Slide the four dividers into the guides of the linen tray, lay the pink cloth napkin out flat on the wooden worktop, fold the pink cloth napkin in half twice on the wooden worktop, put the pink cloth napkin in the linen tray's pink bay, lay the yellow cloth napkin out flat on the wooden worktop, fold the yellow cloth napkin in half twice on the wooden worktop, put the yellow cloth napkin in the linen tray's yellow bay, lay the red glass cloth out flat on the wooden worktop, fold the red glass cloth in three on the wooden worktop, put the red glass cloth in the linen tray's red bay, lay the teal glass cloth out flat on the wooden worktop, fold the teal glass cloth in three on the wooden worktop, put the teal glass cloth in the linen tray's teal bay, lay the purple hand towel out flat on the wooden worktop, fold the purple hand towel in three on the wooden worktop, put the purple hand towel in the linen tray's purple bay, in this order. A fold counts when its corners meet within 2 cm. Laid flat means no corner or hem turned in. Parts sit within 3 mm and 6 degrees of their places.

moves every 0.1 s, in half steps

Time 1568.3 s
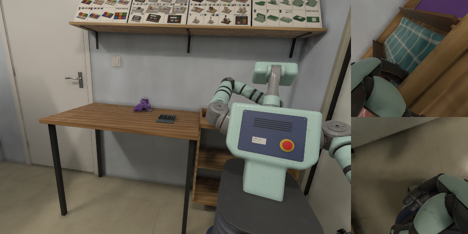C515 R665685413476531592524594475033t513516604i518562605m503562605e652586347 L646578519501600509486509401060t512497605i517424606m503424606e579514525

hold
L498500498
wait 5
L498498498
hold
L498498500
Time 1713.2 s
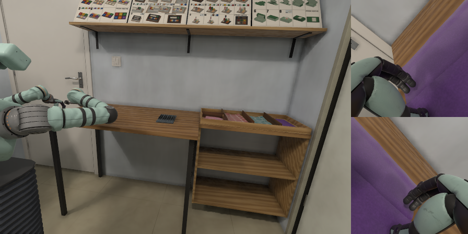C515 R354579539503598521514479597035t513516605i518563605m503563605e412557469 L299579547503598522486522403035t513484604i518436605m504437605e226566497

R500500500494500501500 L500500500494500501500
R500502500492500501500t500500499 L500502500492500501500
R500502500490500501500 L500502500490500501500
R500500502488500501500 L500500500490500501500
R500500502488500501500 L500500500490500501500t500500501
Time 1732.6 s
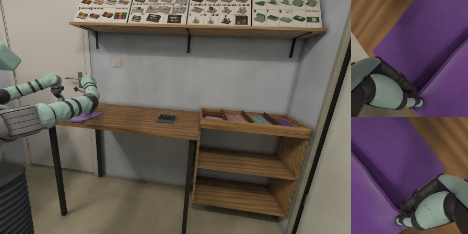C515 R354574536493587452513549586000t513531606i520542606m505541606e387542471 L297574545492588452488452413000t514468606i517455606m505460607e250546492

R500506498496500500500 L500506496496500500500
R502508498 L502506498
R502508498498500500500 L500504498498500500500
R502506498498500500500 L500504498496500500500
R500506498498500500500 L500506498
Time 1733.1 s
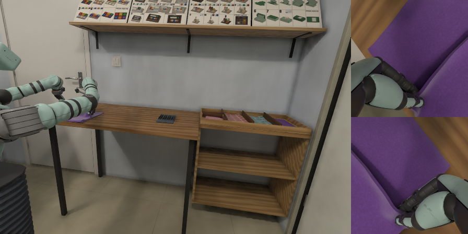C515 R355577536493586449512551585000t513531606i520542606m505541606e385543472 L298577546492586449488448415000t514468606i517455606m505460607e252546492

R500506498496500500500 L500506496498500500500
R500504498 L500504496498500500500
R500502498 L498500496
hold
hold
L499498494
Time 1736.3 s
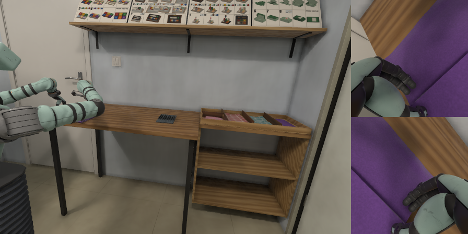C515 R355577540497598479514522597030t513518605i518561605m503560605e396548467 L297578549497598479486479403029t512481604i518439605m503439605e239554491

R501488494506500499500t500499500i500501500m500501500 L500486496506500499500t501502500i500499500m500499500
R501484494508500497500 L497482494508500499500
R499482494510500497500t500498500i500501500m500502500 L497480494510500499500t500502500m500499500
R499480494512500499500 L497480494512498499500
R499480494512500499500i500501500 L500480496512500497500i500499500m500499500
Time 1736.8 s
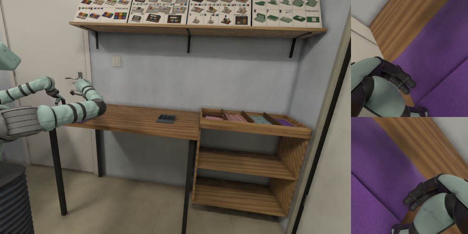C515 R356574539498599487514513598033t512517605i518562605m503562605e399547466 L297574549498599488486487402032t513483604i518438605m503438605e237553491

R501480494512500499500m500501500 L500480496512500499500t500501500
R499482494512500499500t500499500i500501500 L499480494510500499500i500499500m500499500
R500484496510500499500 L497484494508500499500
R500488496506500499500 L498488496506500499500
R500492496 L500492498504500500500
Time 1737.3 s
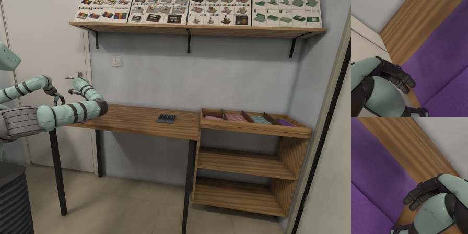C515 R356570539500600496514504599034t512516605i518563605m503563605e402547464 L297570548499600496486496401034t513484604i518437605m503437605e234553490

hold
hold
hold
hold
B496500500
B484500499
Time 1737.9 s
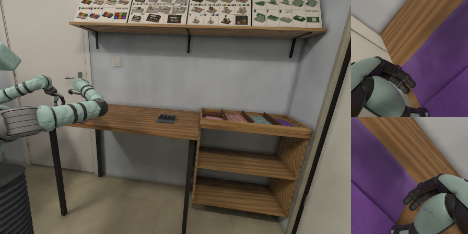C515 R356571538500600496514504599035t512516605i518563605m503563605e402547464 L297571548499600497486496401034t513484604i518437605m503437605e234553490

B473500498
B470500498
B478499499
hold
hold
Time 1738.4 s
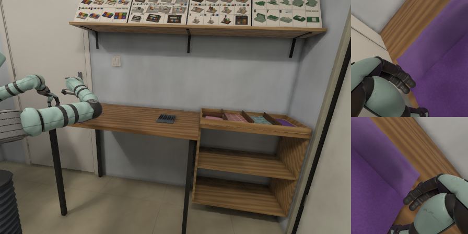C515 R355569526500600497515503599035t512516605i518563605m503563605e401547452 L296569536499600497485497401034t513484604i518437605m503437605e233553478

L501508510
hold
hold
hold
hold
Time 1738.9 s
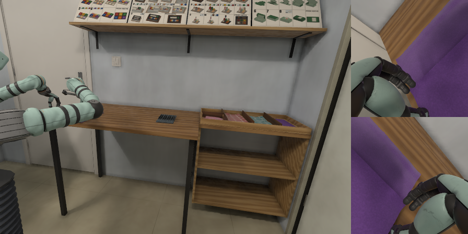C515 R355570526500600497515503599035t512516605i518563605m503563605e401547452 L296569536499600497485497401034t513484604i518437605m503437605e233553479

hold
hold
hold
R498496484506500499500t500499500i500501500m500501500 L496498484506500499500t500502500i500498500m500499500
R497500472512500499500t500498500i500502500m500502500 L495502472512500499500t500503500i500497500m500497500
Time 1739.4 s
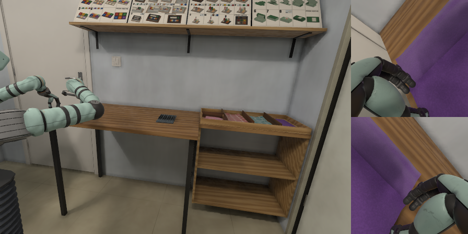C515 R355570525500600500515500599035t512515605i518563605m503564605e402547451 L296570535499600500485500401036t513485604i518436605m503436605e232553478

R494502464520500498500t500496500i500503500m500503500 L491504463520500498500t500504500i500497500m500497500
R491504459524500495500t500498500i500502500 L491504457526500497500
R491504455526500495500t501496500i500504500m500504500 L490504453526500495500t500504500i500496500m500497500
R491504455526500497500t501498500i500502500m500502500 L490506451526500495500t500502500i500497500
R491508457526500497500t500495500i500505500m500504500 L490508453526500497500t500504500i500496500m500495500
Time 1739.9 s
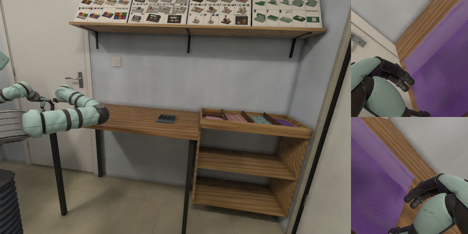C515 R353572515504597524514476596044t513511605i518568605m503568605e411551445 L293572524503597524486525404045t513489604i518432605m503432605e220559475

R491510459526500497500t500498500i500502500m500502500 L491510457526500497500t500502500i500498500m500498500
R492512465528500495500t500495500i500505500m500505500 L492512465528500495500t500504500i500496500m500496500
R492514471528500495500t500498500i500502500m500502500 L492514471528498495500t500502500i500498500m500498500
R495518476528500497500t500495500i500504500m500504500 L497516476528498497500t500504500i500496500m500496500
R498520482530500496500t500497500i500502500 L500518482530500496500t500502500i500498500m500498500
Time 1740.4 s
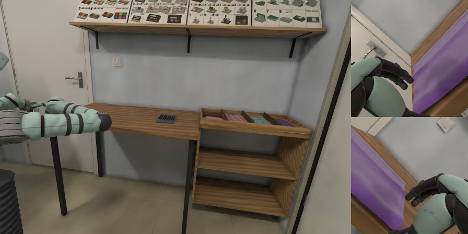C515 R351576508507587549513451586055t513506605i518573605m503573606e415558441 L292576517507587550488550414054t512494604i518427605m503427605e213567470

R498520486532500494500t500496500i500504500m500504500 L501518488530500496500t500504500i500496500m501496500
R497520490530500494500 L499518490530500496500
R499518494522500497500 L499518492524500497500m500498500
R500518496516500498500 L500518496516500498500
R500518498514500498500e500514496 L500518498514500498500
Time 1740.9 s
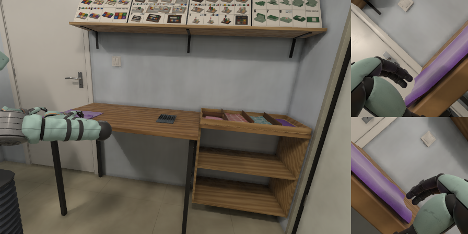C515 R351582506510574567511433573060t512503605i518576605m503576605e416567437 L292582516509573567489568427060t512497604i518424605m503424605e211575466

R500518500512500499500 L500516498512500499500
R498516500508500499500 L500512500508500499500
R498510498506500499500 L500510500506500499500
R500502498 L500504498
hold
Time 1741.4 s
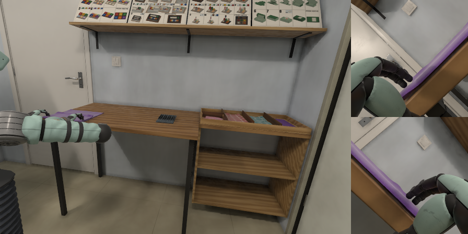C515 R351585507510570571510428569061t512503605i518576605m503576605e415570437 L292585516510569572490572432060t512497604i518424605m503424605e210578464

R500498498
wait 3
L500498500
R500496500
L500496500
hold
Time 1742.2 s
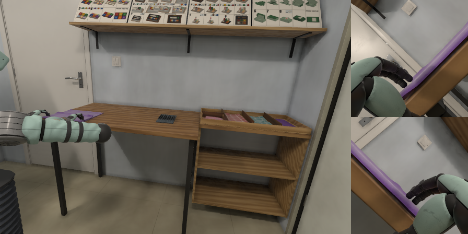C515 R351585507510570571510428569061t512503605i518576605m503576605e415570437 L292585516510569571490572431060t512497604i518424605m503424605e210578464

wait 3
R500498498 L500498498
R500500498 L500500498
hold
R500500498 L500498498
L500500498
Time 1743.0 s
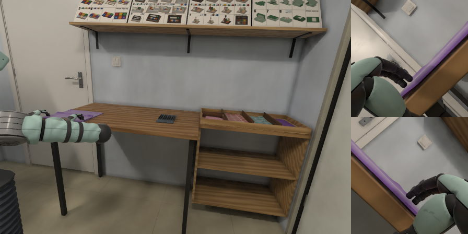C515 R351586507510570571510428569061t512503605i518576605m503576605e415570437 L292585516510569571490572431060t512497604i518424605m503424605e210578464

hold
R500500498
L500498498
L500500498
R500498498
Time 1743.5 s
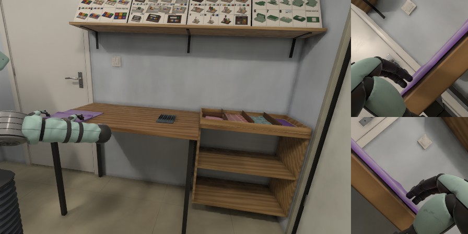C515 R351586507510570571510428569061t512503605i518576605m503576605e415571436 L292586516510569571490572431060t512497604i518424605m503424605e210579464

R500500498 L500498498
L500500498
R498500498
hold
R500498498m501500500
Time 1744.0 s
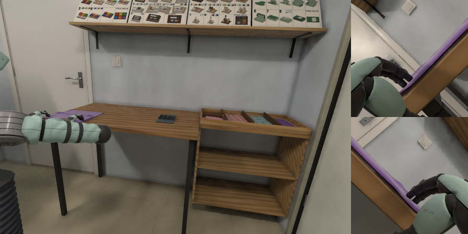C515 R351587507510570571510428569061t512503605i518577605m503577605e415571436 L292587516510569572490572432061t512497604i518423605m503424605e210579464

hold
Ri500499500
hold
R500498496 L499498494
R499498492 L499498490i500501501m501500500
R499498488m500499500 L499498488
R498498486i500498500 L498498486
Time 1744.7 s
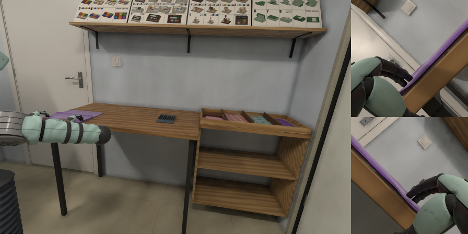C515 R351587506510570571510428569062t512503605i518577605m504577605e415572436 L292587514510569572490572432061t512497604i518423606m504423605e210580463

R496498486m500498499 L498498486m500501500
R496498486 L498498486
R499498488i500498500m499498500 L498498486
R499498488 L498498486
R498498486 L498498486i499502499m499502500
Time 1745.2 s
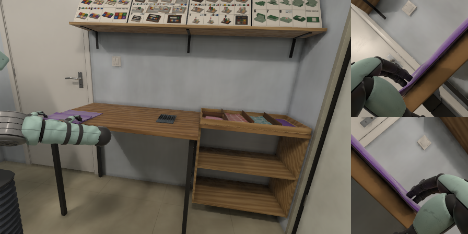C515 R350587502510570571510428569062t512503605i518577605m503577605e415573435 L291587511510569572490572432061t512497604i518423606m504423605e210581462

R498498486i500497500 L498498486
R499498490m500498500 L499498490
L499498494
Li500502500
L500498498
Lm501502500
Ri499497501 Li501502501
Rm501498500
Rt500502500i500496500 Lt500499500m500503500
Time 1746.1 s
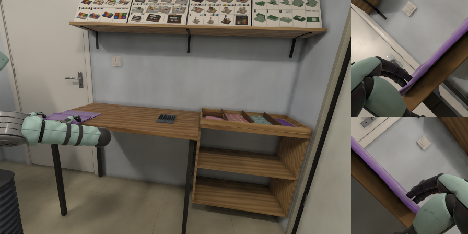C515 R350587501510569571510428569061t512503605i517576605m503576605e416574435 L291587509510569572490572432061t512497604i518424605m504423605e209582462

R500496502t500506500i500494500 L502496502i500503500
R500494504502500500500t500504500i500496500m500495500 L502494504502500498500t500495500i500505500m500505500
R500492504t501500500i500499500m500499500 L500494504m500505500
R500492504t500504500i500496500m500498500 L500492504t500495500i500505500m500505500
R500492504502500498500t500501500i500498500m500498500 L500490504t500495500i500505500m500505500
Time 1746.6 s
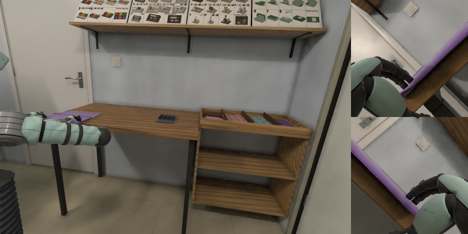C515 R350586502510569572510427568054t513507605i517573605m504574605e416574435 L291586511510568572491573432051t512493604i518428605m504428605e210582462

R500492504t500507500i500493500m500492500 L500490504502502500500t500495500i500505500m500505500
R500490504502500500500t500504500i500495500 L500492504t500495500i500505500m500505500
R500490504t500509500i500491500m500491500 L500492502502500500500t500496500i500505500m500505500
R500492502502500500500t500504500i500495500m500495500 L500492502t500496500i500505500m500505500
R500492500t500508500i500491500m500492500 L500492502502500500500t500492500i500505500m500509500
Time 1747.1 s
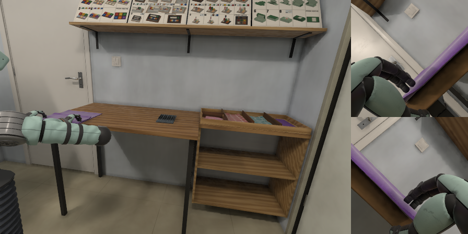C515 R350584504511567573509426567036t513515605i517564605m504564605e415573435 L291584512511567573491574433038t513486604i518436605m504436605e210581463

R500492500502500500500t500504500i500495500m500495500 L500490502t500494500i500505500m500505500
R500492500t500508500i500495500m500495500 L500490502502500500500t500493500i500505500m500505500
R500492500t500504500i500494500m500495500 L500492500t500496500i500505500m500505500
R500492500t500505500i500494500m500495500 L500492498t500492500i500506500m500505500
R500492498t500505500i500494500m500495500 L500492498t500496500i500506500m500505500
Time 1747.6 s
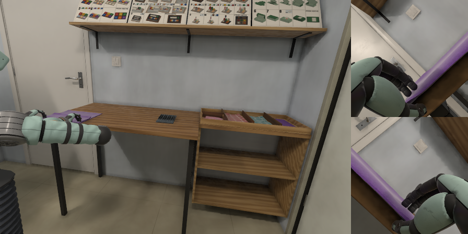C515 R350583504511567574509426566021t513523605i517556606m504556606e415572436 L291583513511566574491575434021t513477605i518443606m504444606e210580463

R500492496i500493500m500494500 L500492498t500496500i500506500m500506500
R500492498t500505500i500493500m500494500 L500492498t500496500i500506500m500506500
R500492498t500505499i500493499m500494499 L500492498t500496500i500506500m500506500
Rt499506499i500492499m500494499 L500492498t500495500i500507500m500506500
R500496498i500492499m500494499 Lt500495500i500507499m500507499
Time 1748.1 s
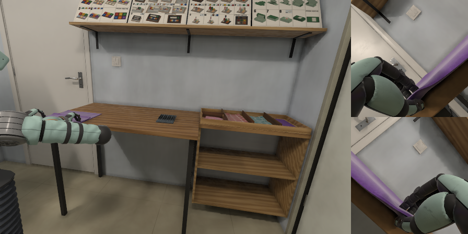C515 R350582504511567574509426566008t513528605i518549606m504550606e416572436 L291582513511566574491575434008t513472605i518450606m503451606e210580463

R500496498t500504500i500492499m500495500 Lt500494500i500508499m500507499
Rt500505500i500497499m500494500 Lt500493499i500509498m500508499
Rt500501499i500498498m500493499 Lt500498499m500508499
Rm500492499 Lt500492498i499507498m500505498
Rt500507498i499492498m500496498 Lt501485496i498509497m501506496
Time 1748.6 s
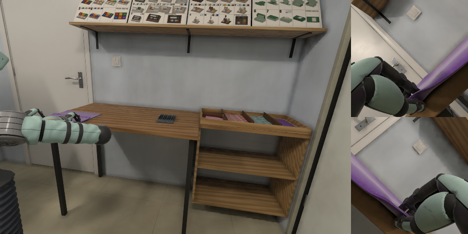C515 R350581504511567574509425566006t513527605i518547607m504545607e416572436 L292581513511566574491575434005t512473606i519456606m503455608e210580463

Rt501514497i499489497m500495497 Lt502479493i498512495m501507495
Rt501519495i499486496m500494496 Lt502479493
Rt501519494i499486495 Li499513495
hold
Rt500519494m501493497
hold
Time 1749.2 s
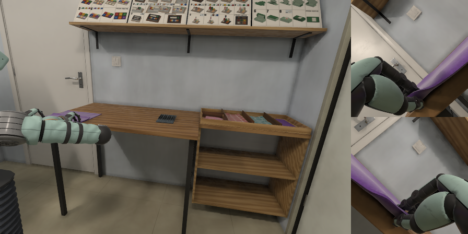C515 R351581504511566574510425566003t515528606i522543606m503544606e416572436 L292581513511566574491575434003t513470606i519455606m503454607e210580463

Rt499520493 L500498500
R500500500 L500496500
R500496500498500500500i494488495 L500492500
R498492500496500500500 L500488500498500502500e503488506
R500488500m500494497 L500486500e505488507
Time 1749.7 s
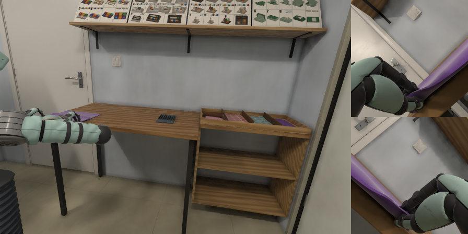C515 R350580504511567573510426566002t513529606i519544606m504543606e415571436 L292580513511567574490575434002t513470606i519455606m503454607e210579464

R500482502498500500500e501482506 L502482500498498500500e505490507
R500480502496500500500 L502480500496498500500e507492507
R500476504492500501500i501486495 L500478504492500501500
R501474506488500501500 L501476506488500501500
R501474508484500502500 L501472508484500504500
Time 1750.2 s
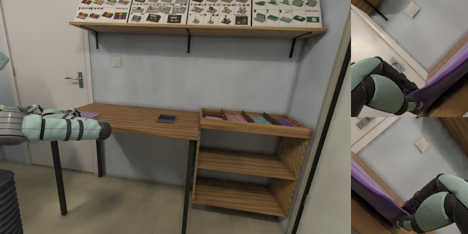C515 R351576505510572568510431571002t511529605i516544606m503543606e415567438 L292575514510571569490570429002t513470606i519455606m503454607e212576466

R501474510484500502500 L501472508484500504500
R501476506486500502500 L503474506486500502500
R498480502490498501500 L502480504490500501500
R498488500 L502486500
hold
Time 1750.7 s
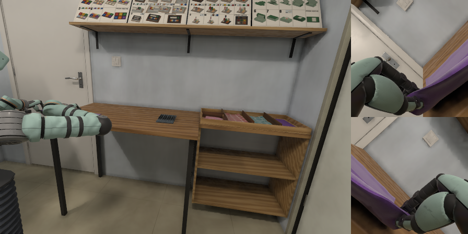C515 R351571507509579560510439579002t512529606i517544606m503543606e415562440 L292570516508579561488562422002t513470606i519456606m503454607e214572469

hold
hold
hold
hold
hold
L500498496
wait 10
R500490504494502501500 L500490504494500501500
